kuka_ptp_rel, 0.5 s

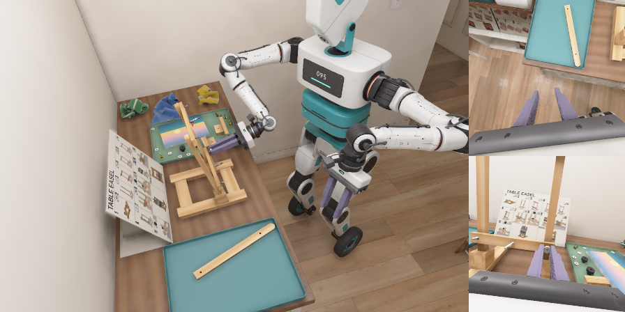R joints 93 20 -129 113 12 -102 132, 575 -171 123, 92 -31 -23, -32 -95 0, 16. L joints 117 70 -104 103 94 -86 30, 490 380 208, 26 -1 -97, -4 -100 0, 42. Torso joints 381. Base. Camera 1036 746 1042, -38 -62 -69, -81 59 -9

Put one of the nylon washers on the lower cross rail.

R: PTP_REL {A1 -0.13, A2 0.19, A3 -0.06, A4 -0.71, A5 -0.27, A6 0.77, A7 -0.17}
R: GRIP(12.4)
